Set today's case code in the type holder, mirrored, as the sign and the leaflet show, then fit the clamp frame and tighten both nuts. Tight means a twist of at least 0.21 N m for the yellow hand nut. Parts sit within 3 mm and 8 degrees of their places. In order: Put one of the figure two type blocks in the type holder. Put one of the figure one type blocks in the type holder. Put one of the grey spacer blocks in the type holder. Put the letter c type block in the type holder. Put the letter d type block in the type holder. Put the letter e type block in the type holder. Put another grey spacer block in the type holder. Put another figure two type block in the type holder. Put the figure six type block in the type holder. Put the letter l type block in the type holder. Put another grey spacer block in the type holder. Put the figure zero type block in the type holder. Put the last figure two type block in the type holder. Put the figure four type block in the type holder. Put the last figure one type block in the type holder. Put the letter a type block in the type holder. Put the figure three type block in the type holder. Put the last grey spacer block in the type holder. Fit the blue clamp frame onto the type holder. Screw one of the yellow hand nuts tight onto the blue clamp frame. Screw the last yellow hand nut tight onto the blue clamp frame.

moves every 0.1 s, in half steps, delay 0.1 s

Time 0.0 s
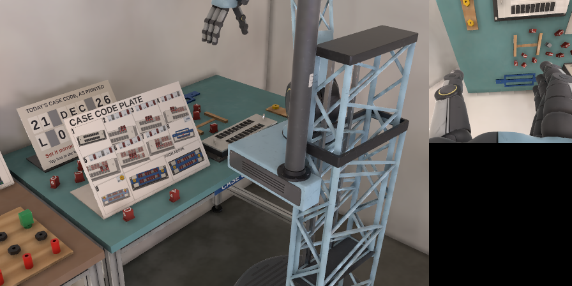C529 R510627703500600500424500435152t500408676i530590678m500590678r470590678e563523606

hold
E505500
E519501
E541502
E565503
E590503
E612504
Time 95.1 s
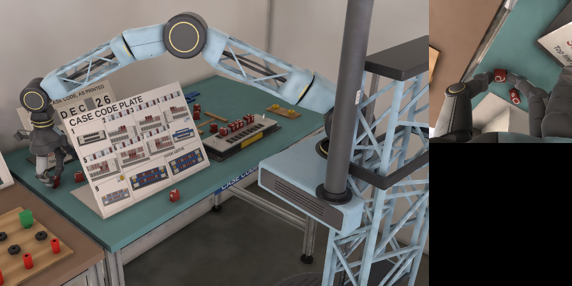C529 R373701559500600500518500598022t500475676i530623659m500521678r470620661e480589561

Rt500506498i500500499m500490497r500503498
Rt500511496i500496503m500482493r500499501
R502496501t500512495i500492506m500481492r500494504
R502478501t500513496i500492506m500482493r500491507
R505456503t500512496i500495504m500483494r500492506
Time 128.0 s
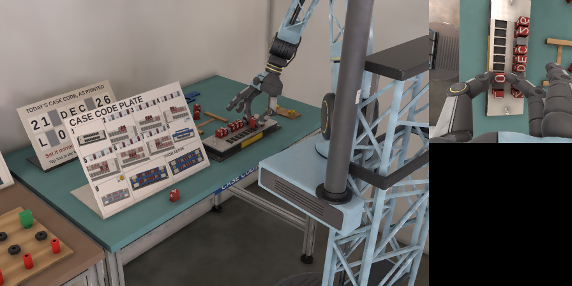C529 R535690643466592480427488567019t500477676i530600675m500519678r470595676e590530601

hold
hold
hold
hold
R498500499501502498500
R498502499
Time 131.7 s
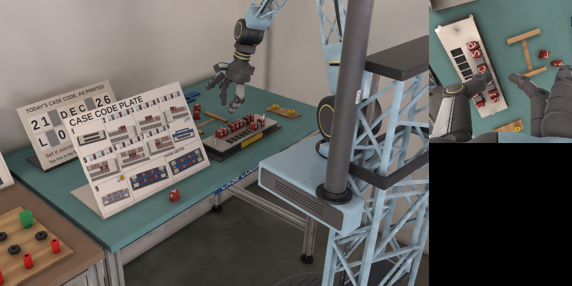C529 R509678650476597502459488590034t500470676i530620661m500528678r470624657e573526587

R435492508504524491500i500503497
R435496505504524491500i500506495
R432496506504522491500
R425498502503522492500
R419504496503524492500
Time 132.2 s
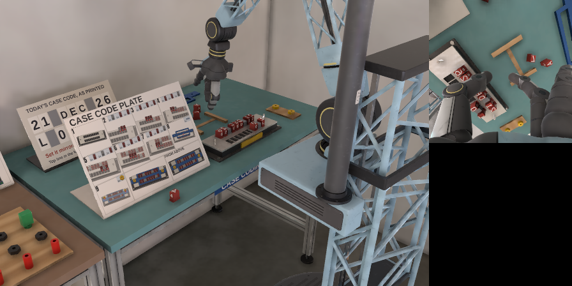C529 R491676653486599509479488597034t500470676i530621660m500528678r470624657e559529586

R411510487504524491500
R397516479502524489500
R393522471501520491500
R395526463502516494500
R402528453502512497500
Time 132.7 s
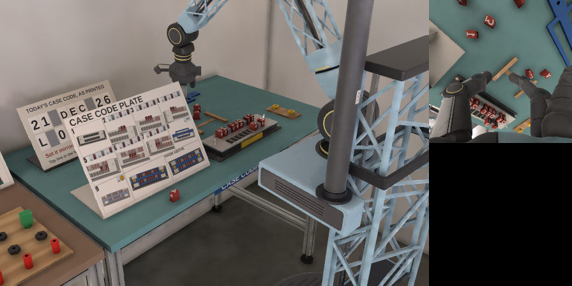C529 R465679649497599512500488599034t500470676i530624657m500528678r470624657e537537585

R404534445501508498500
R407538442501506498500e435540489
R410538440e439540487
R420534443500502500500
R435528453
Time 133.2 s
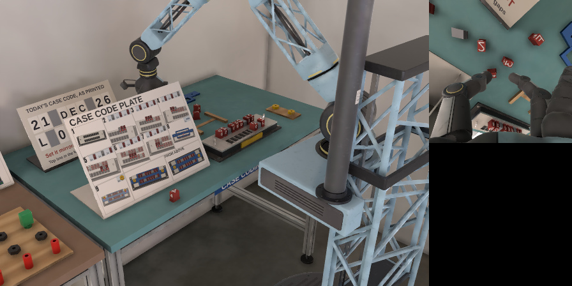C529 R439689635501599512508487599034t500470676i530624657m500528678r470624657e518548581

R454520468
R471510479
R484506487
R493502496
hold
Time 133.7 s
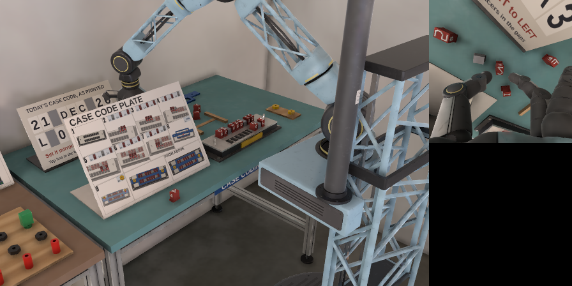C529 R428694626502599512508487599034t500470676i530624657m500528678r470624657e509554578

hold
hold
hold
R501518503500506500500
R501536506500508500500
R500538504500506500500
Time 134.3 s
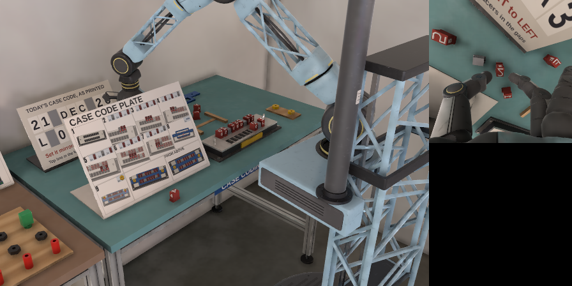C529 R428696626502599512511488599034t500470676i530624657m500528678r470624657e509555578

R499524502
R499510502
R499506502t500502500m500498500
Rt500506500m500494500
R501502498t500509500m500491500
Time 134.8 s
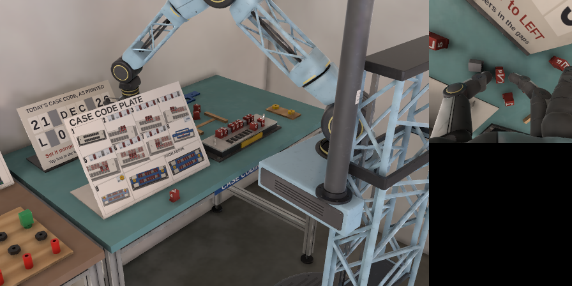C529 R427701627502599512513488598034t500470676i530624657m500528678r470624657e506558579

Rt500511500m500493500
Rt500504499i500499500m500493498r500499501
Rt500501500i500500499m500498500r500501500
Rt500501500i500501499
Rt500507498i500499501m500493498r500498502
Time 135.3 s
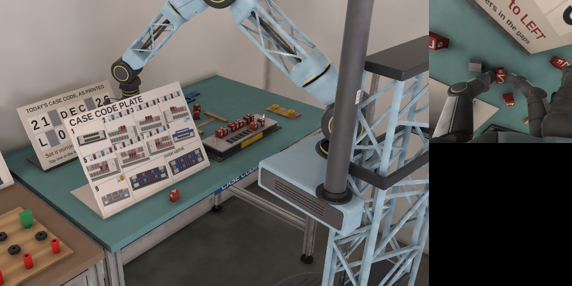C529 R427701627502599512513487598017t500479676i530623658m500519678r470625657e506558578

Rt500512496i500495504m500483493r500493506
R502496501t500515494i500493506m500478490r500493506
R503480502500498500500t500513495i500492506r500492506
R509462508500494500500i500492506m500481492r500492506
R529452528500478500500i500492506r500492506
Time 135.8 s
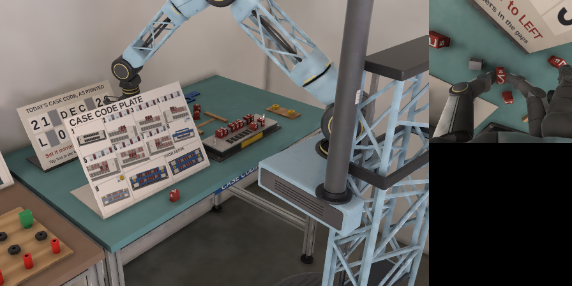C529 R428699627502599512512487599012t500481675i530617663m500517677r470617664e507557578

R552452553497458501500i500492505m500482493r500492505
R568464568497448501500i500492505r500492505
R572476573498444499500i500492505r500492505
R571484570498444499500i500492505r500492505
R573484571498444499500i500492505r500492505
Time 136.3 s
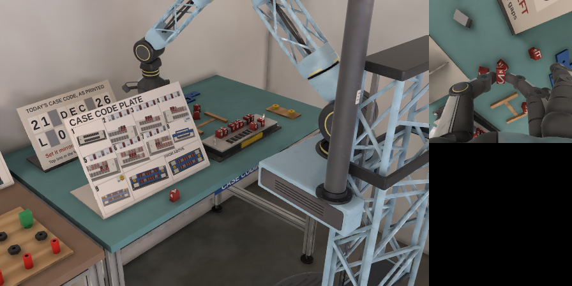C529 R443689643497599511469488594012t500481675i530605671m500517677r470605671e522548588

R575484565498446499500i500491504r500494503
R573484557498444499500
R575486551498442499500
R578486541498442499500t500512496i500498501m500482493r500498501
R580486530498442499500
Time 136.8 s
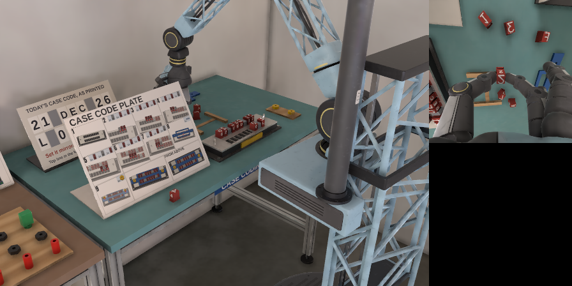C529 R463685659492599507425489565012t500481675i530595676m500517677r470598675e541543602

R582486517498438499500
R588490500498434499500
R591492485498432499500t500511496m500483494r500499500
R592494464499430497500t500510496m500484494e582476498
R595498449499430497500r500499500e578474486
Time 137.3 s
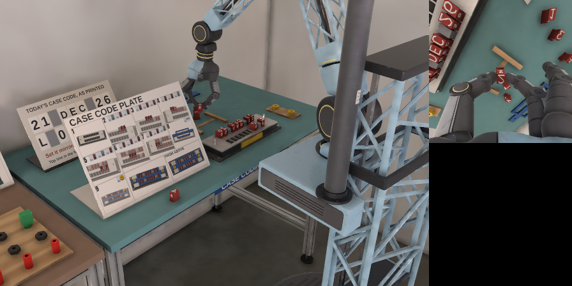C529 R487682659490599501401490509012t500482676i530594676m500517678r470596676e562538607

R593500437498432499500m500485494r500499500
R589498429498436499500t500509496
R587498425499438497500m500486494
R582498424499438497500m500486495
R574506429499444497500e530476453
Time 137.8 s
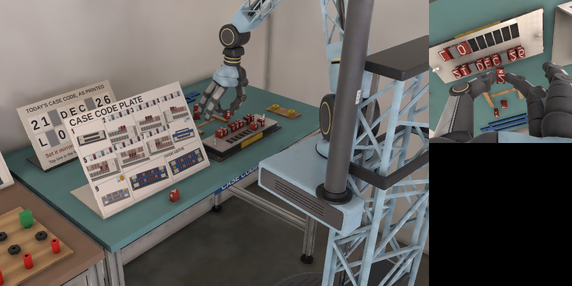C529 R511682640492600497415491449013t500481675i530594676m500517677r470594676e581529598

R564518441499454497500t500510496m500485494e514484464
R539534466498472499500
R516544486
R503538499
R498524499
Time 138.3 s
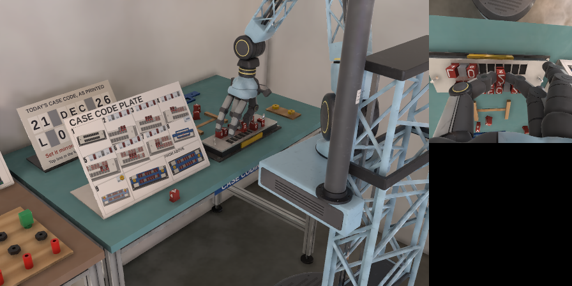C529 R523688630494600495433492426013t500481675i530594676m500517678r470594676e585527594

R499510497
hold
R500500500
hold
hold
hold
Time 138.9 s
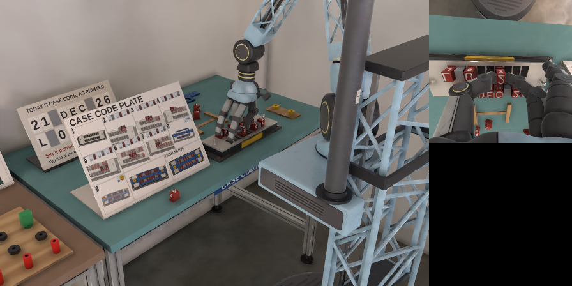C529 R523692630494600494432492427013t500481675i530594676m500517678r470594676e584529597

R500500500497498501500
R501500503496498502500
R502502504496500502500
R502504501495500504500
R500506500
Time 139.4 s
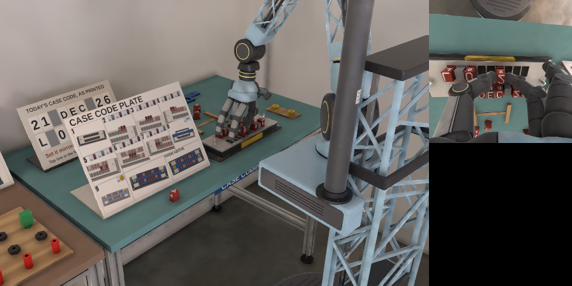C529 R523692630493599492433489426013t500481675i530594676m500517678r470594676e585529599

R502508501
R501508498
R500506500
R500504500
hold
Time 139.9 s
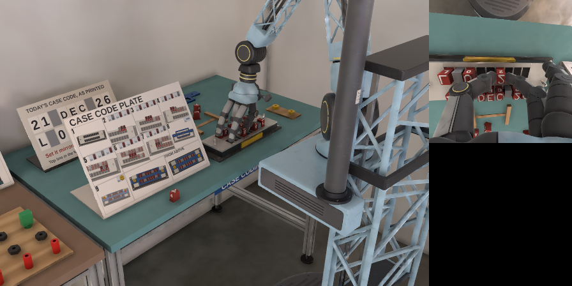C529 R523694630492599491433487426013t500481675i530594676m500517678r470594676e585530601

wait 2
Rt500505498m500492497
Rt500499500m500499500
Rm500501500
hold
Rt500499500m500501500
hold
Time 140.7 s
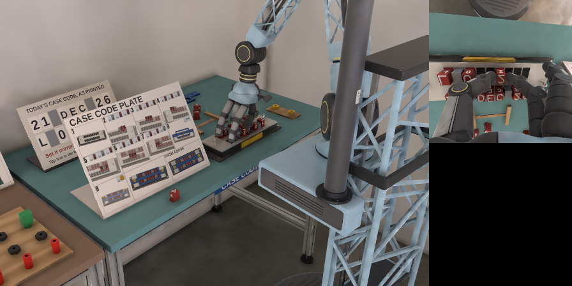C529 R523694630492599491433488426016t500480676i530594676m500519678r470594676e585531601

Rt500496500m500503500
hold
Ri500504498r500504498
Ri500516492r500515492
R500490500t500497500i500520489m500503500r500517491
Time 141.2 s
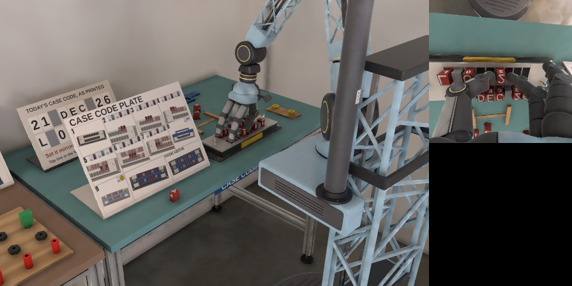C529 R523694630492599491433488426023t500476676i530596676m500522678r470596676e585531601

R501470498500502500500t500494500i500519488m500506500r500521487e501484465
R497458486501520498500t500492500i500515489m500508500r500517488e494474436
R489460469501548498500i500512491r500513490e484470421
R486472460501566498500e481474423
R487488458501570498500i500504496r500504497e480480439
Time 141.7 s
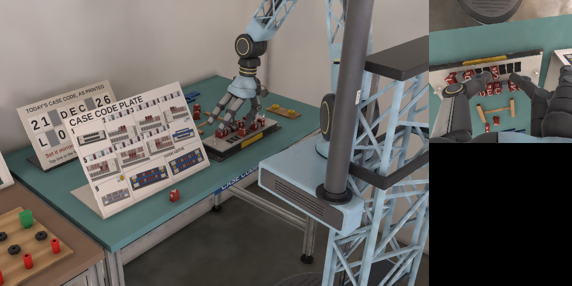C529 R522687627491599493421488439036t500469676i530620661m500529678r470620660e584526589

R489500457499570497500t500499500e480488454
R487502461499566497500i500501499e480492461
R487502461499562497500e482492465
R487502461499562497500e485494469
R488500464499560497500e485494471
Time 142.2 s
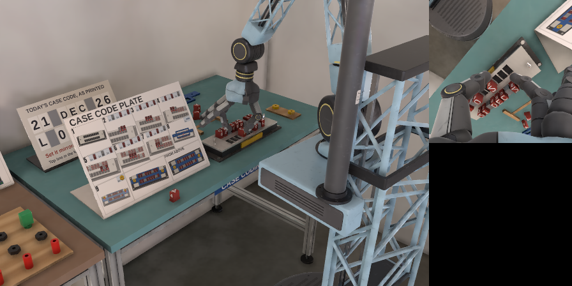C529 R518685616491600500400491499039t500468676i530625657m500530678r470625657e578522576

R487500465499558497500e487496475
R487500465499558497500e488496478
R490500465499560497500
R491500463498560499500
R489502462498560499500
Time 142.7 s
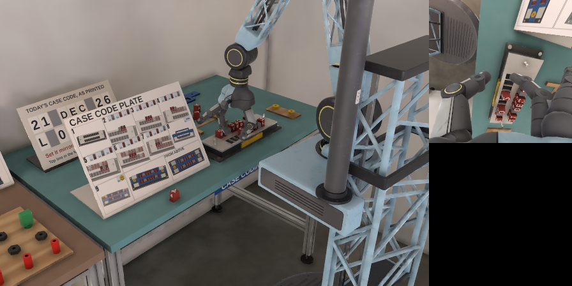C529 R515685605495600504419494559039t500468676i530625657m500530678r470625657e575521569

R488502464498560499500
R486502462498560499500
R486502462497562498500
R482502458496562500500
R479504455497562501500
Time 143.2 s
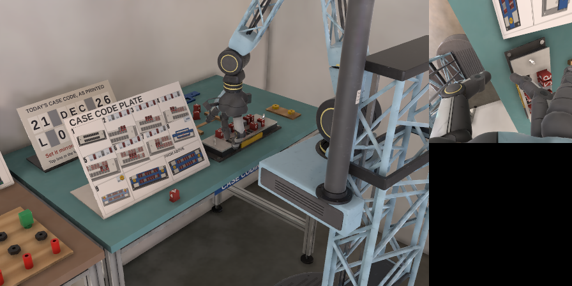C529 R512686595499600504465496594039t500468676i530625657m500530678r470625657e572521565

R475504450498562499500
R466504445497560501500
R461506439497558501500
R456508431497556501500
R443510423497554501500
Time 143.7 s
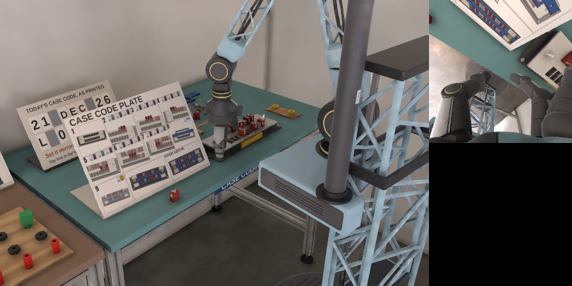C529 R503687580501600503522497598039t500468676i530625657m500530678r470625657e566522562

R433510419496550502500
R426510416496540502500
R424512415496532502500
R422514414499524502500
R424514418499516502500e436524485
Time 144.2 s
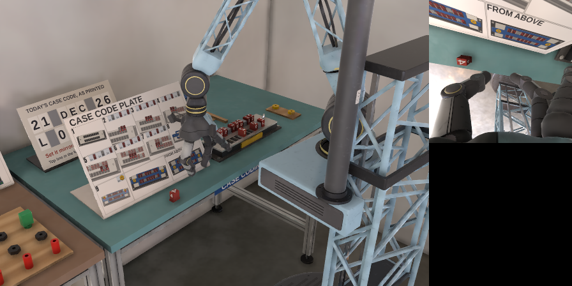C529 R484690557501600501558499581039t500468676i530625657m500530678r470625657e551525558

R436512430499510502500
R450508451499506502500
R467504467
R481504481
R493502493
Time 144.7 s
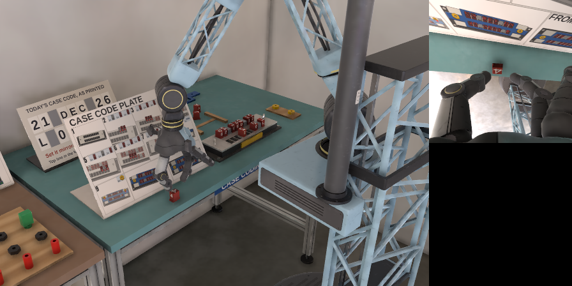C529 R470693542501600501564499577040t500468676i530625657m500530678r470624657e538530554

hold
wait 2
R500500500
hold
hold
R498520499500502500500t500502500m500498500
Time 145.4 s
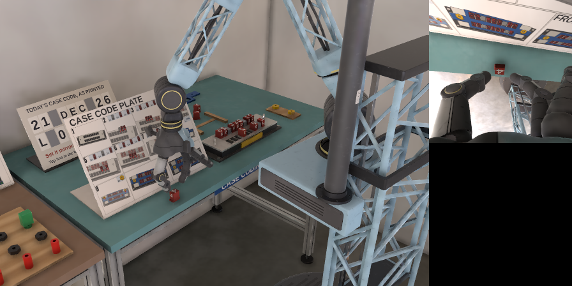C529 R469693541500600500564500577040t500468676i530625657m500530678r470624657e537531554

R497538498t500503500i500499501m500495499
R496538500t500501500i500499500m500499500
R498524499t500502499i500499501m500496499
R500512500t500506499i500496504m500492498r500497502
R500506500t500503500i500501499m500498500r500500499
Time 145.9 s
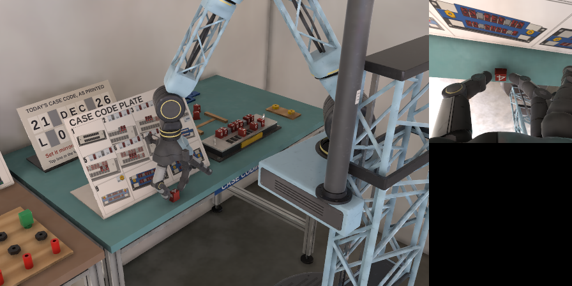C529 R468700541500600500564499577035t500469676i530623658m500528678r470624657e531534553

R500504500t500505501i500501499m500497501r500501499
Rt500503501m500498502
R500502500t500504501m500497501
Rt500505500m500495500
Rt500504499i500499501m500494498r500498501
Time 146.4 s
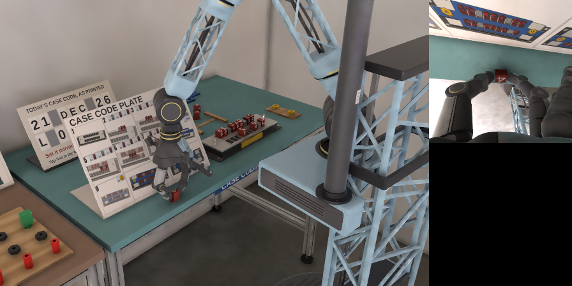C529 R468701541500600500564500577024t500475676i530624657m500522678r470625657e530535553

Rt500509497i500494505m500486495r500495505
Rt500512495i500493506m500481492r500493506
Rt500511496i500492506m500483494r500492506
R500496500i500492506m500485494r500492506
R502482501i500492506r500492506
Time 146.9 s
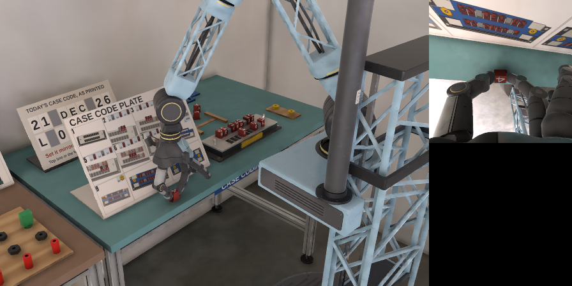C529 R468701541500600500564500577019t500478675i530617663m500520678r470617663e530535553

R506464509t500510497i500492505r500492505
R522454533500498500500i500492505r500492505
R539452558i500492505r500492505
R550460577498496499500i500492505r500492505
R556470586498494499500i500492505m500485495r500492505
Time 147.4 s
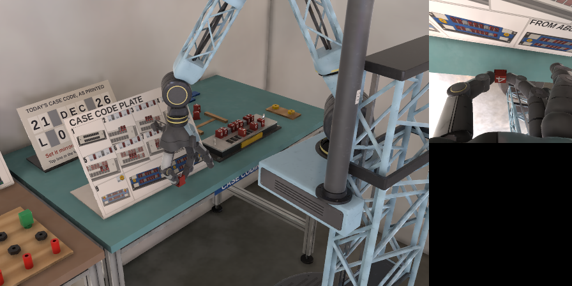C529 R474691550500600500563500577019t500478676i530605671m500520678r470606671e541529555

R558478590501492498500t500509497i500492504r500493504
R560480591501490498500r500495502
R560480591501484498500m500486495
R561480594504478498500i500497501r500498501
R559482593504474498500t500508497r500498501
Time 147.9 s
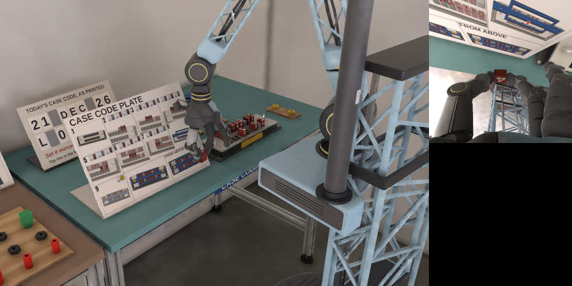C529 R490685575500600500554500584019t500478676i530596676m500520678r470597675e557524561

R557484592504468498500
R559488593504462498500m500487495
R559492593504456498500
R557494589507450497500
R554494585507446497500m500486495
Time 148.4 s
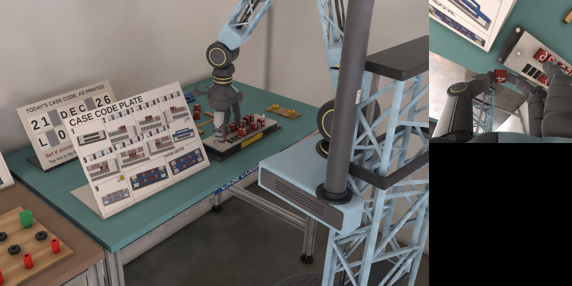C529 R506682600500600503521497598019t500478676i530594676m500520678r470595676e568521564

R550494578506444499500
R544498571507446500500
R541500565507446500500
R539498561506448499500
R537498560504450500500
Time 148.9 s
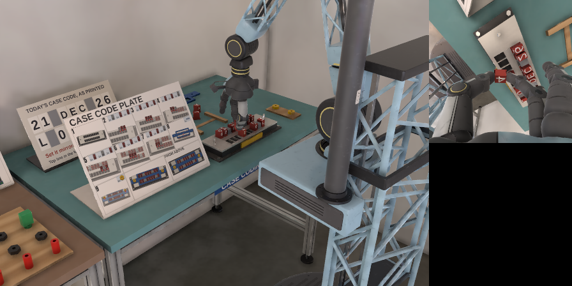C529 R518681619498600507474493596019t500478676i530594676m500520678r470595676e574521567

R540500557504450500500
R540506557506450502500
R538514555505450503500
R530526546503460502500
R515538524502480501500
